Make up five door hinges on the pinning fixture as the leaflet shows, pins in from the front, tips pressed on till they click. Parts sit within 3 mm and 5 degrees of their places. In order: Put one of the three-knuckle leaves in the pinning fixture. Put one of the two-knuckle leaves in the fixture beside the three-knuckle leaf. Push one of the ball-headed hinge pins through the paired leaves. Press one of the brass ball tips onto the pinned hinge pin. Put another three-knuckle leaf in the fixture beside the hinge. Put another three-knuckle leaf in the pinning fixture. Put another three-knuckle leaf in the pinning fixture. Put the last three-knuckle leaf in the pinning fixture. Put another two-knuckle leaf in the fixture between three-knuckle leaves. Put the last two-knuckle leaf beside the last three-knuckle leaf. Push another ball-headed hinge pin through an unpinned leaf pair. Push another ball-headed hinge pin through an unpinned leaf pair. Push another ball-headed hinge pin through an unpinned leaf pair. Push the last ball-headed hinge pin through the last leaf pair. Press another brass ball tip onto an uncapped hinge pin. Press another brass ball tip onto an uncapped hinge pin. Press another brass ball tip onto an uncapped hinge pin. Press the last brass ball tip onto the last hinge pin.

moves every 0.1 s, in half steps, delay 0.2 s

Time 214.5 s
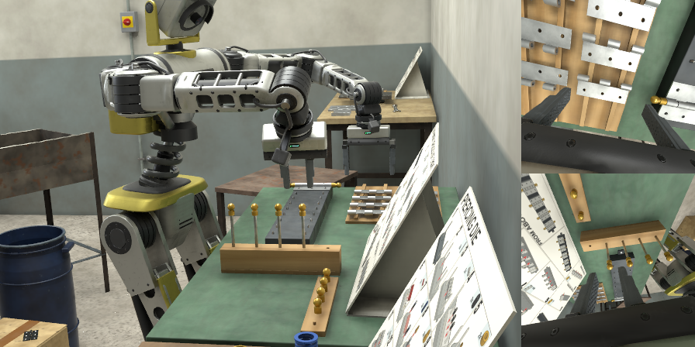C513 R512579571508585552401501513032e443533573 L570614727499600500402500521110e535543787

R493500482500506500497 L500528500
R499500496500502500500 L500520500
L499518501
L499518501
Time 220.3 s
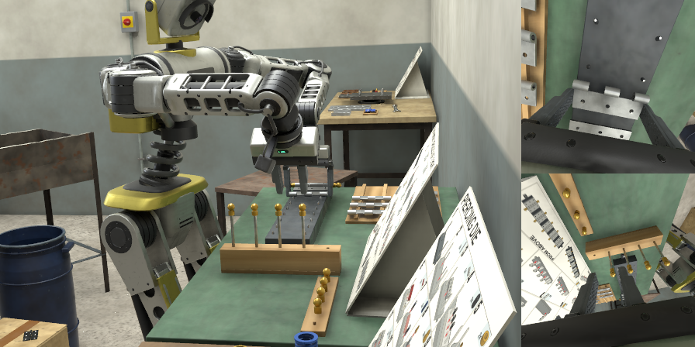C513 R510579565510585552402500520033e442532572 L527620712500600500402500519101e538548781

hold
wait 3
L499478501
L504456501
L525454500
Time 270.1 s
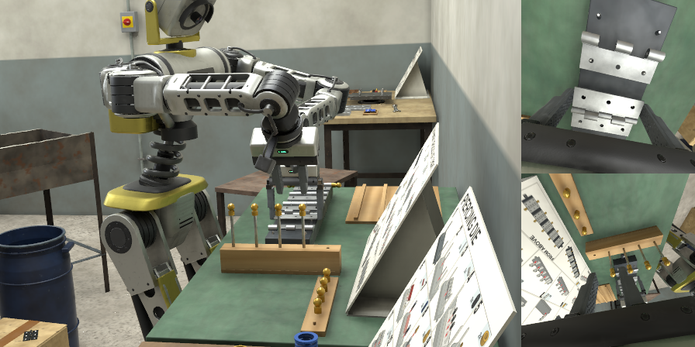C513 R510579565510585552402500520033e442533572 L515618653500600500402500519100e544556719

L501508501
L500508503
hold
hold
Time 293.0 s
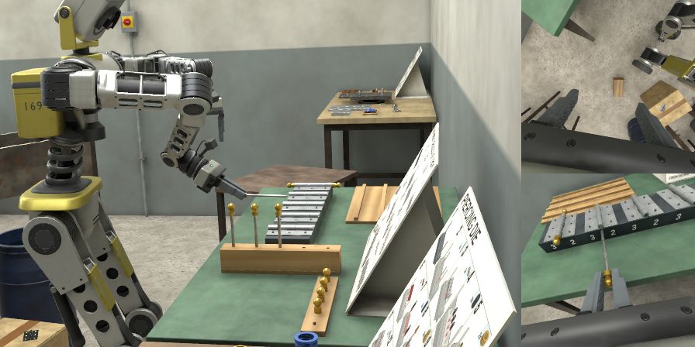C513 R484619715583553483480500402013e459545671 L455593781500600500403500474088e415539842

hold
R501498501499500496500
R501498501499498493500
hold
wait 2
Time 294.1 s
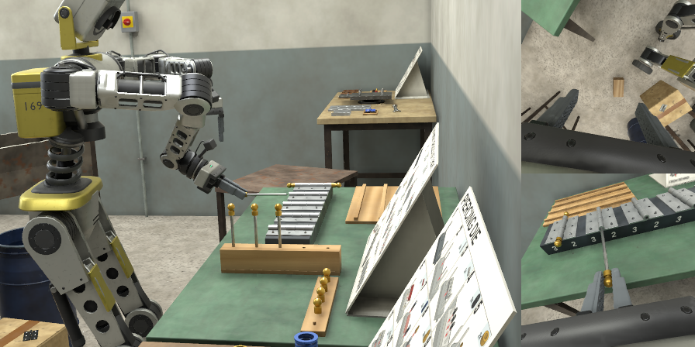C513 R485618715584551483480500402013e459545672 L455593781500600500403500474088e415539842

R511500497
R511498497
R511498497
R511500500
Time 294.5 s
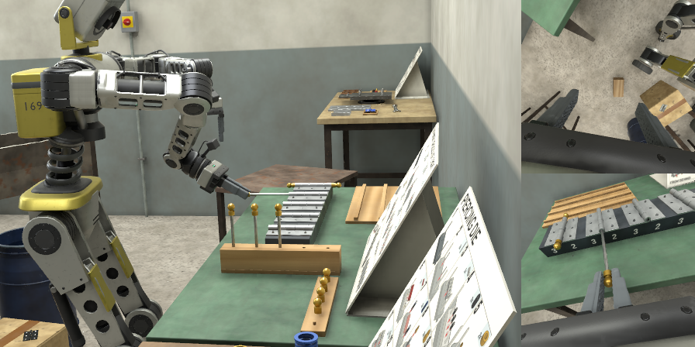C513 R487618714584551483480500402013e459544671 L455593781500600500403500474088e415539842

R511502500
R510502499
R510500499
R510498499e500506489
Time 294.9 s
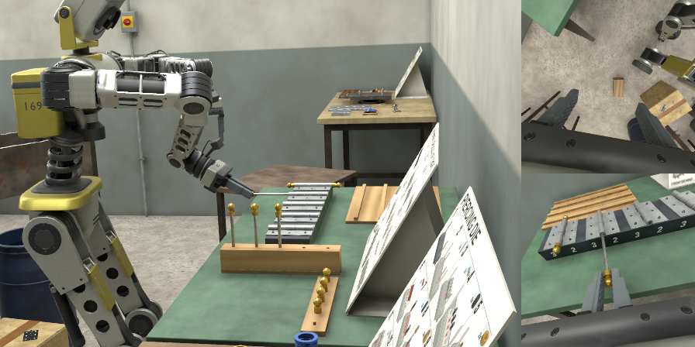C513 R490618714584551483480500402013e459544670 L455593781500600500403500474088e415539842

R511498497e500512483
R513500496e500510486
R511500497
R510500499
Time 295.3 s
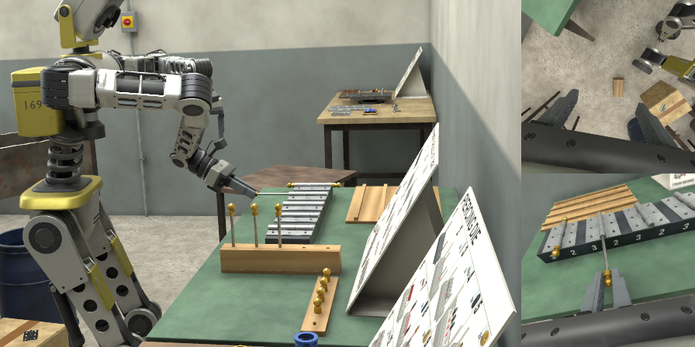C513 R493618714584551483480500402013e459546668 L455593781500600500403500474088e415538842

R511500497
R511500497
R511500497
R511500497
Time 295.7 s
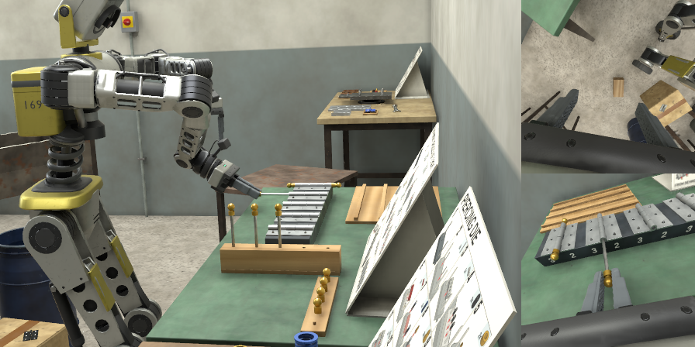C513 R495618713585551483480500402013e459546667 L455593781500600500403500474088e415538842

R511500497
R510500499
R510500499
R510500499
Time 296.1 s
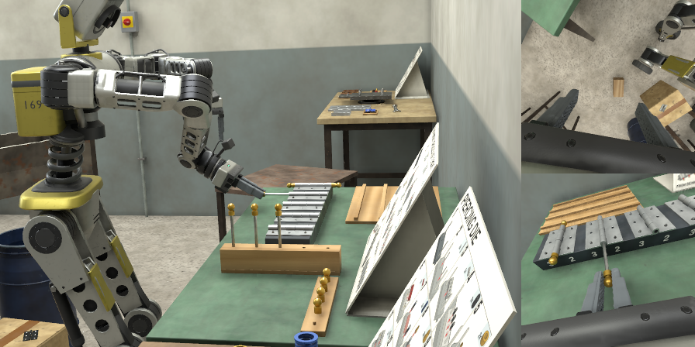C513 R497618713585551483480500402013e459545666 L455593781500600500403500474088e415538842

R511500497
R511500497
R511500497
R511502497
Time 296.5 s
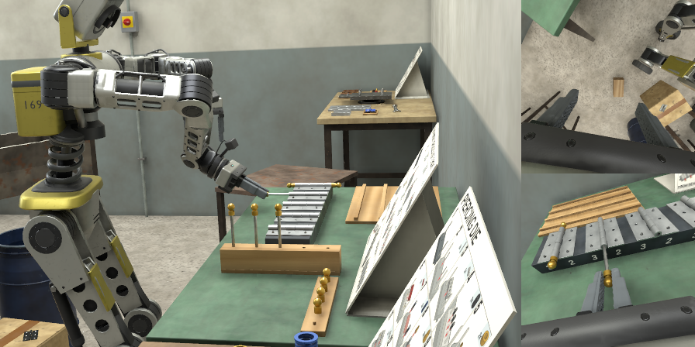C513 R500618712585551483480500402013e459545666 L455593781500600500403500474088e415538842

R511500497
R510500499
R510500499
R510500499
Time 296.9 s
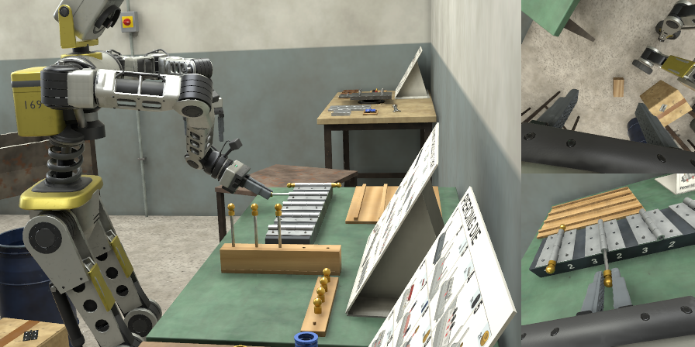C513 R502618712584551483480500402013e459545665 L455593781500600500403500474088e415538842

R510500499e500506492
R511500497e500510489
R511500497e499512487
R511498497e499508490
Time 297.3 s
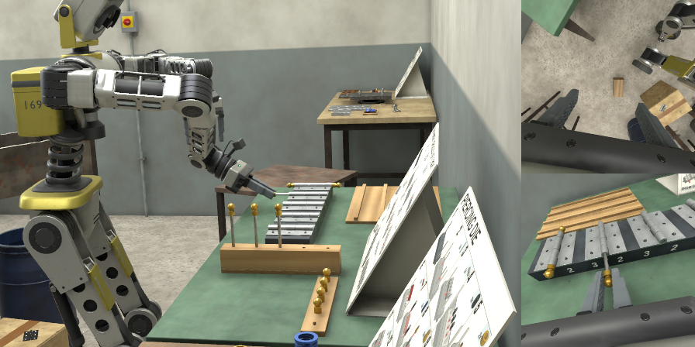C513 R505618711584551483480500402013e459546664 L455593781500600500403500474088e415539842

R511498497
R511500497
R511500497
R510500499
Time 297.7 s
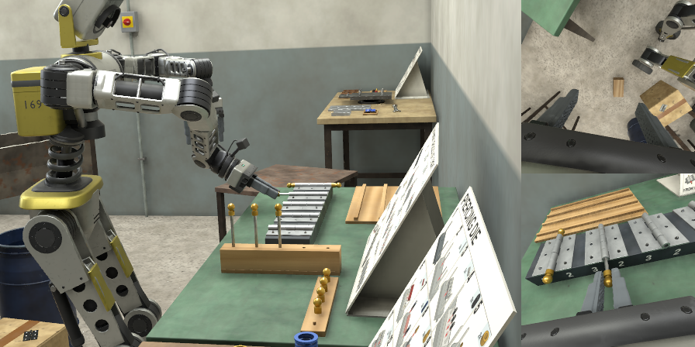C513 R507618711584551483480500402013e459547662 L455593781500600500403500474088e415538842

R511500500
R513500499
R510500499
R508500497
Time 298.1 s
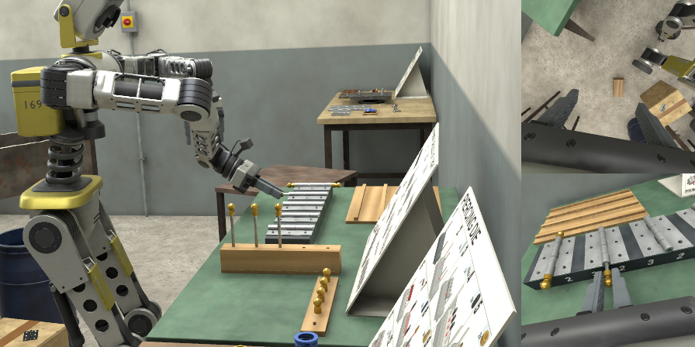C513 R509618710584551483480500402013e459547662 L455593781500600500403500474088e415538842

R510500499
R510500499
R507498499
R507498499
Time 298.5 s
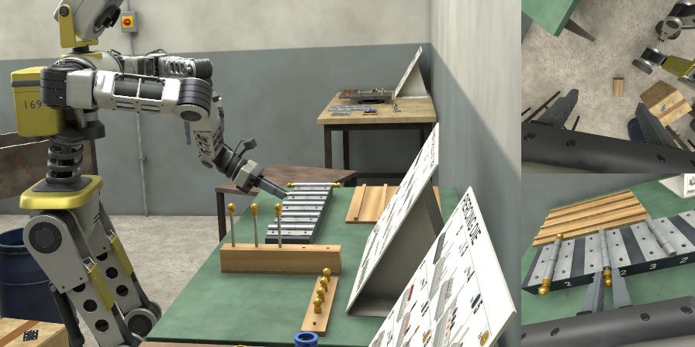C513 R512618710584551483480500402013e459547662 L455593781500600500403500474088e415538842

R507500499
R507500499
R507500499
hold
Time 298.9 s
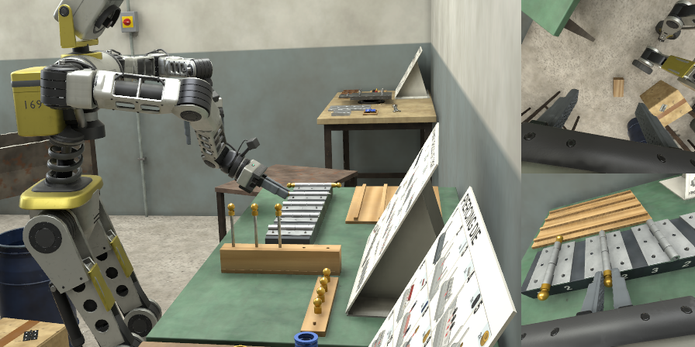C513 R513618710584551483480500402013e459547662 L455593781500600500403500474088e415538842

hold
R504500499500500500515
R504500499500500500513
R503500500
hold
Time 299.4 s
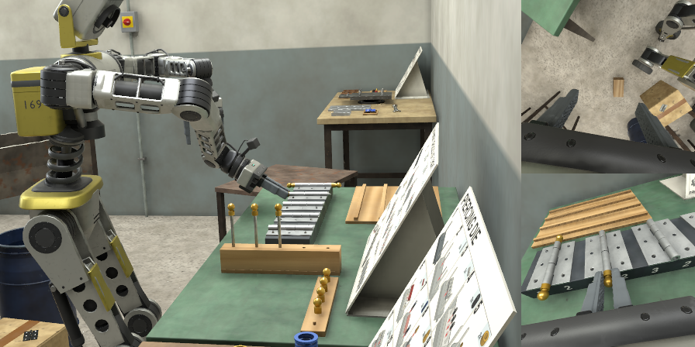C513 R513618709584551483480500402028e459547662 L455593781500600500403500474088e415538842

hold
hold
hold
hold
R486482503
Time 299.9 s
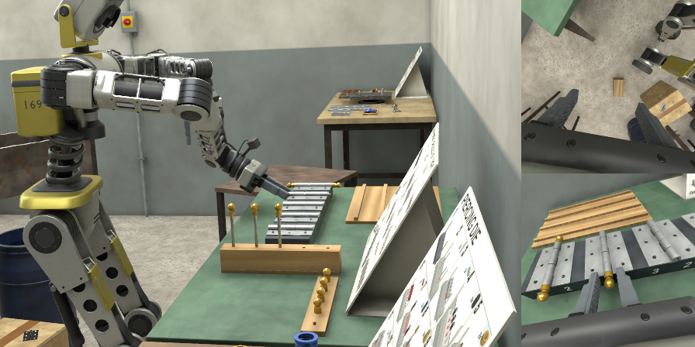C513 R513618710584551483480500402026e459547662 L455593781500600500403500474088e415538842

R473462502503502500504
R473456485509508503500
R479460462514514506500
R487468448521520507500
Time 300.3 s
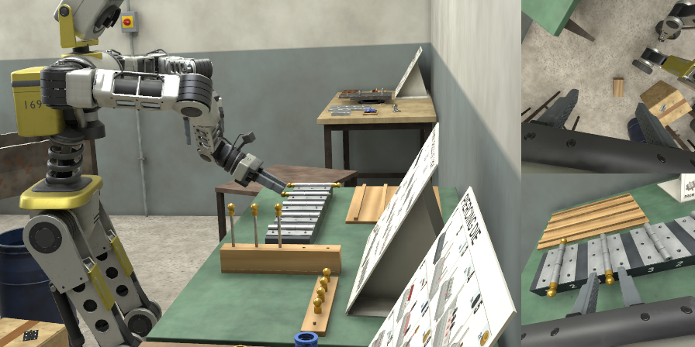C513 R509612709583552482478503403030e460543658 L455593781500600500403500474088e415538842

R493476442524522507500
R495480439524522507500
R495480439524522510503e487480436
R495480439524522510500
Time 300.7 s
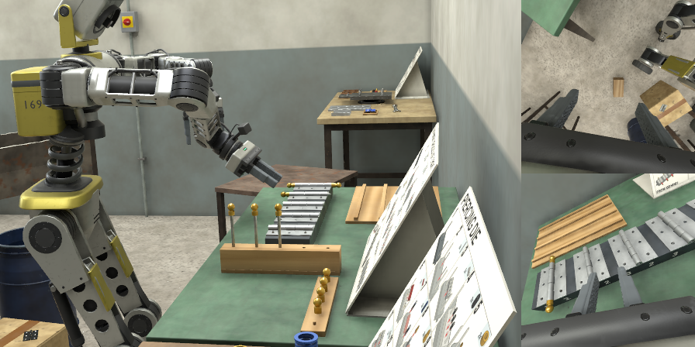C513 R506606696577560480462517409030e458539644 L455593781500600500403500474088e415538842

R495478442524522507500
R494480441524522507497
R494480441524522510500
R495480442524522510500
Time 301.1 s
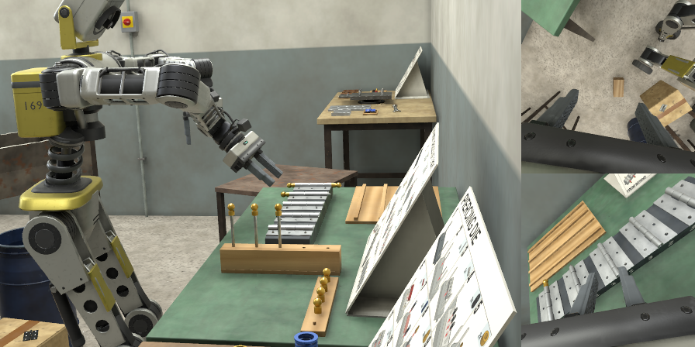C513 R505601683570568479447531421030e453535629 L455593781500600500403500474088e415539842

R495480442523522508500
R495480442524522507500
R497478441526522508500
R494478441524522510505e456486448
